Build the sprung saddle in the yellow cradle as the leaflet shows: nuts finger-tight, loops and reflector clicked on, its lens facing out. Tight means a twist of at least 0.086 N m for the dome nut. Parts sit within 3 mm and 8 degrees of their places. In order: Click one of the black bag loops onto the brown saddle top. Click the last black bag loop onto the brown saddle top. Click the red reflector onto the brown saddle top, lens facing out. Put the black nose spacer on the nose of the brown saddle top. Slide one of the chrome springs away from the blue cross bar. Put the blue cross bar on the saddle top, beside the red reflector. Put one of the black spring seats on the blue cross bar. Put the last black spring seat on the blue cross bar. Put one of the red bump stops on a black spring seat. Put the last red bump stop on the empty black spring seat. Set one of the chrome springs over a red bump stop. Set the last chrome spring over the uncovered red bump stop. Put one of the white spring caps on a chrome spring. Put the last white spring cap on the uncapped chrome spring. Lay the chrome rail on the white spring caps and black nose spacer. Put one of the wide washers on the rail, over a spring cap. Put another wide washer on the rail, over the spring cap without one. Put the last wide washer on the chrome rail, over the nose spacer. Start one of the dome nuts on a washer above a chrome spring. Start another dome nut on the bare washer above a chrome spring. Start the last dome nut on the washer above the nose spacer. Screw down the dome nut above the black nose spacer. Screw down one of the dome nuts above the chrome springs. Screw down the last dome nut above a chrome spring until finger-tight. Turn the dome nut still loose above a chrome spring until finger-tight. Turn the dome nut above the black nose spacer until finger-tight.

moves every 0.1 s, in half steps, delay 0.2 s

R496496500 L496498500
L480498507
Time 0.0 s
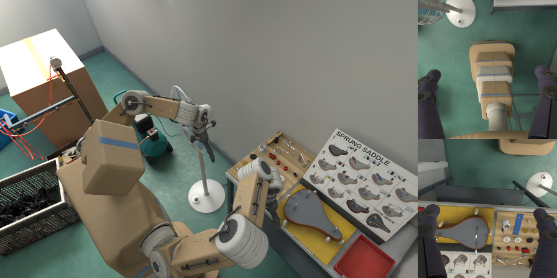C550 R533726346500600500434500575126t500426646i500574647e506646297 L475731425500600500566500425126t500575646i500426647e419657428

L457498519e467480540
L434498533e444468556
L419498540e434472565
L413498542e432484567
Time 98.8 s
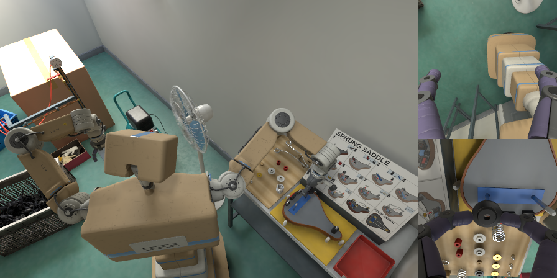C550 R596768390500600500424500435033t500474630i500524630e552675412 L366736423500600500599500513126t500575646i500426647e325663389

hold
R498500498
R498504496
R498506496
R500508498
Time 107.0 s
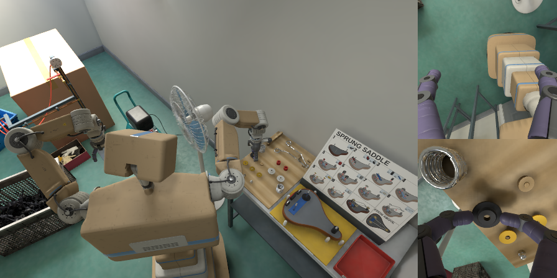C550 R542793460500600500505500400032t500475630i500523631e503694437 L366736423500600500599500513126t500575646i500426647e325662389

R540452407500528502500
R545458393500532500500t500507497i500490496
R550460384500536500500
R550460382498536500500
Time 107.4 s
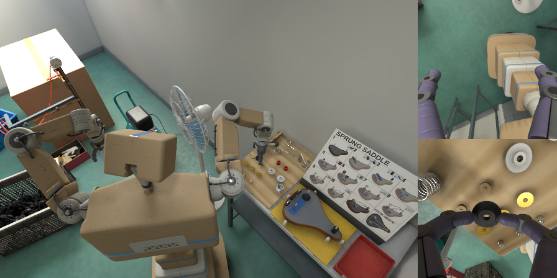C550 R549783444500600501489501401030t500475630i500522631e504685435 L366737423500600500599500513126t500575646i500426647e325662389

R550460382498536500500e561466482
R550460384498534500500
R550460382498536500500
R550460382498536500500
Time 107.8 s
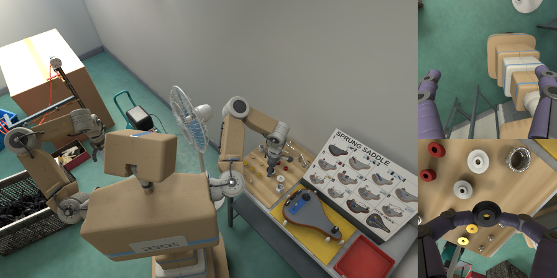C550 R559775420500600501464501407030t500476630i500522631e513678432 L366737423500600500599500513126t500575646i500426647e325662389

R550460384498534500500
R550460382498534500500
R545462391498532500500
R541468399498532500500
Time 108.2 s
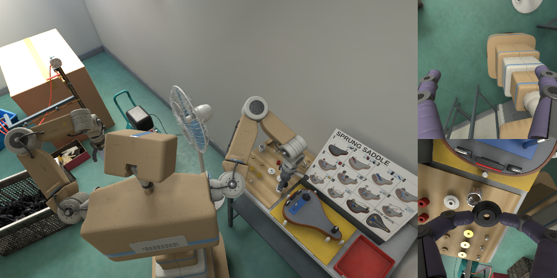C550 R570767396500600501441501419030t500476630i500522631e530671424 L366736423500600500599500513126t500575646i500426647e325662389

R532492420498524500500
R522516444498516500500
R512526471
R503524488500504498500
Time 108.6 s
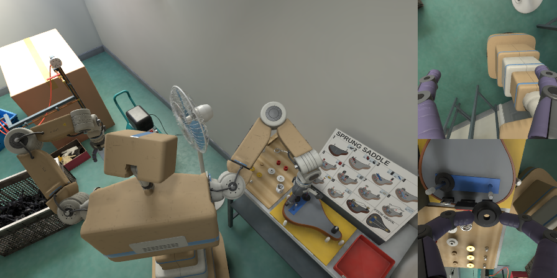C550 R578764377499600500426500432030t500476630i500522631e546669414 L366736423500600500599500513126t500575646i500426647e325662389

R498512498
hold
hold
hold
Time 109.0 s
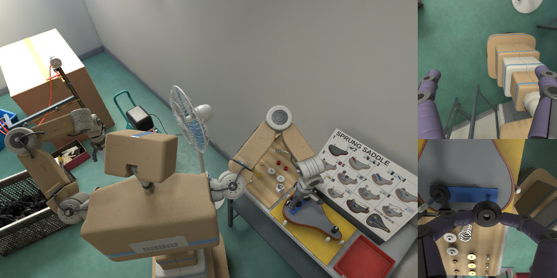C550 R579768375500600500424500435030t500476630i500522631e550672411 L366736423500600500599500513126t500575646i500426647e325663389

R498498496
hold
R498502496
R498504496
R500506498
R500508498
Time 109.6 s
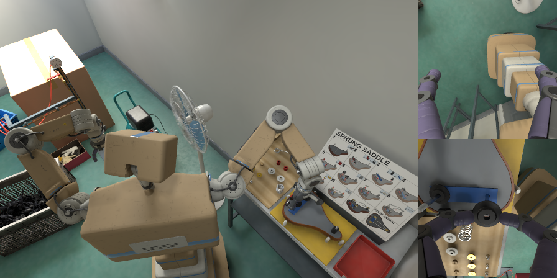C550 R579769375500600500424500435030t500476630i500522631e551672412 L366736423500600500599500513126t500575646i500426647e325662389

R498518498
R498530496
R498540496
R498546498500500500500
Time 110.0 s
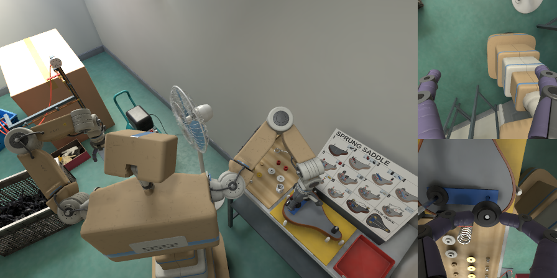C550 R579772375500600500424500435030t500476630i500522631e552674411 L366736423500600500599500513126t500575646i500426647e325662389

R498544498
R498538498
R498526498
R498514498
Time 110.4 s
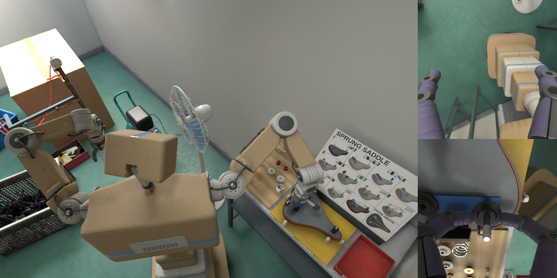C550 R579782374500600500424500435030t500476630i500522631e556679411 L366736423500600500599500513126t500575646i500426647e325663389

R500504498
hold
hold
R498498498
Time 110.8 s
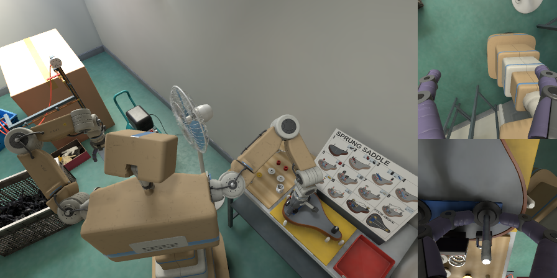C550 R579786374500600500424500435030t500476630i500522631e557682410 L366736423500600500599500513126t500575646i500426647e325663389

Rt500505498i500492497
Rt500502499i500497499
Rt500499500i500501500
Rt500496500i500503500
Rt500494501i500506500
Rt500495500i500507500
hold
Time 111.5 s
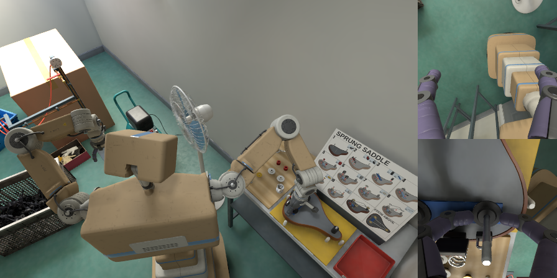C550 R579786374500600500424500435032t500474630i500523631e558682410 L366736423500600500599500513126t500575646i500426647e325662389

hold
R498492498
R498476498e490482503
R498456500e482470503
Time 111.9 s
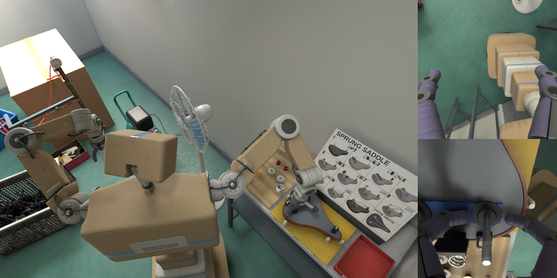C550 R579786374500600500424500435043t500470630i500529631e558682410 L366736423500600500599500513126t500575646i500426647e325662389

R499442510500502500500
R500442528500504500500t500502500i500495500
R505466568500508500500
R507496606500512500500t500505500
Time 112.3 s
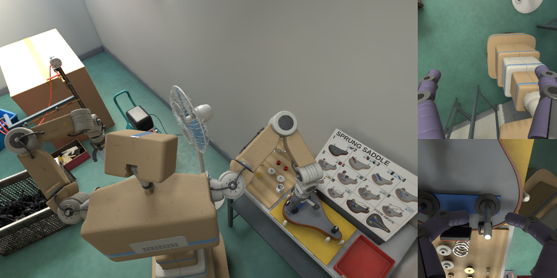C550 R579780375500600500424500435044t500469630i500530631e554677411 L366736423500600500599500513126t500575646i500426647e325662389

R509516628500514502500t500505499i500498499
R507522636500516500500t500502500
R508522638502518500500t500500499i500496498
R507520634502518500500t500499500i500500501
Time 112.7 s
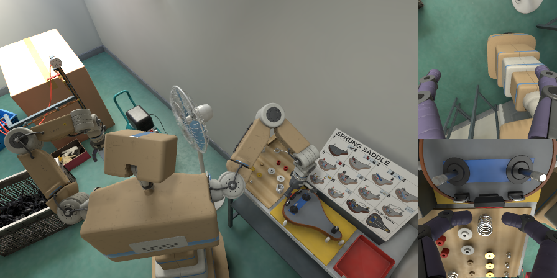C550 R581776396500600499419499441035t500474630i500525631e543674419 L366737423500600500599500513126t500575646i500426647e325662389

R507520630502516498500i500501501
R506522614502514498500
R504532586502510500500i500501500
R504542554504506500500
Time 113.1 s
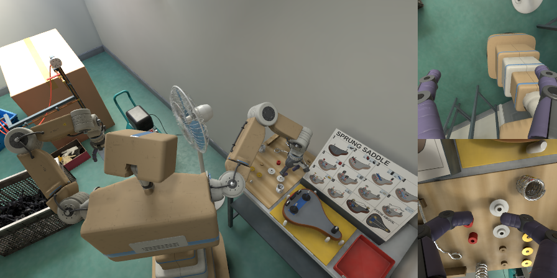C550 R583782425499600499413499451034t500474630i500524631e538678424 L366736423500600500599500513126t500575646i500426647e325662389

R502540524504504498500
R500528506
R498512498
hold
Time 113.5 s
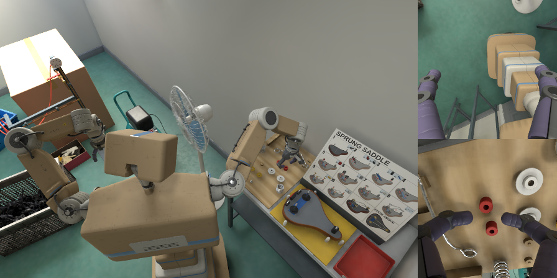C550 R583790439500600499410499456035t500474630i500525631e540686426 L366736423500600500599500513126t500575646i500426647e325662389

hold
R500496496500500500500
hold
hold
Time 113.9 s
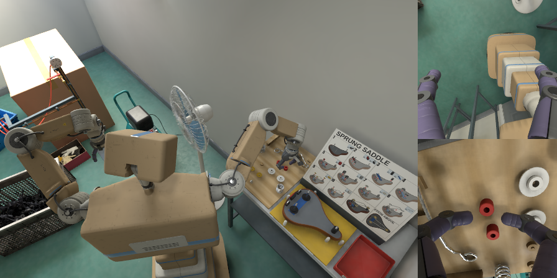C550 R583792439500600500410500456035t500474630i500525631e540687426 L366736423500600500599500513126t500575646i500426647e325662389

R500512500
R500526500
R500530498
R500524498
